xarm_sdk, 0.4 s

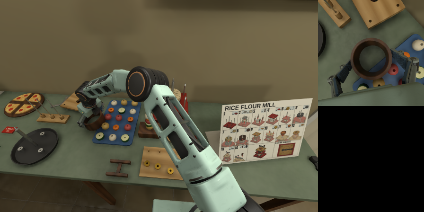R 507 566 48, 21 31 -93, 89 -44 6, 126. Base. Head 4 46. Camera 0 141 706, 69 5 -72, 7 -100 0
arm.set_servo_cartesian([507.3, 566.0, 47.7, 176.3, -21.7, 64.9])
arm.set_gripper_position(777)
base.move(0.0, 0.0, 0.0)
head.move(4.1, 46.1)

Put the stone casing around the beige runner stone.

arm.set_servo_cartesian([507.2, 566.1, 49.8, 176.3, -21.8, 64.9])
arm.set_gripper_position(669)
base.move(-0.1, 0.2, 0.0)
